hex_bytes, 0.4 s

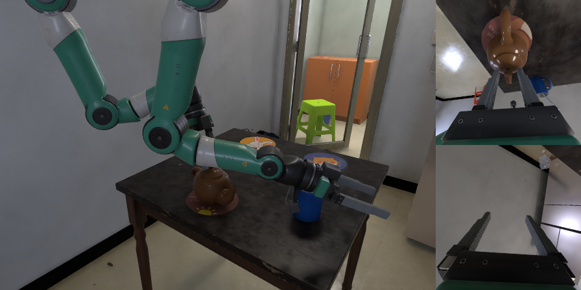R 339 358 532, 94 31 -16, 17 0 99, 80. L -22 375 753, 30 90 -32, 73 0 69, 40. Base. Camera 1245, 0 39 92, 100 0 0

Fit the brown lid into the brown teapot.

80080080080080080000D7F37FA7A97F77F97F5604800800800
